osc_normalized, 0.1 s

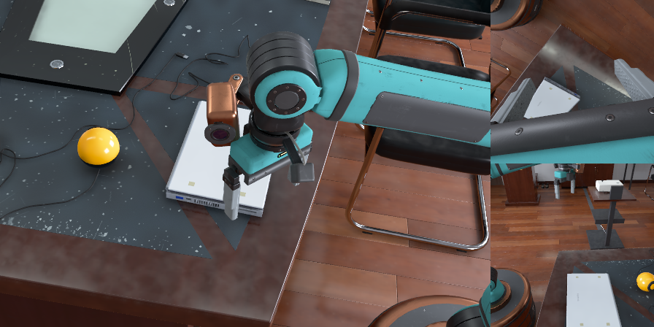R 366 468 396, 0 0 -100, 0 100 0, 110. Camera -35 870 1065, 51 -45 -73, -60 -80 8

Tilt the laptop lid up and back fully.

[-0.002, -0.001, -0.002, 0.001, 0.000, 0.000, -0.87]
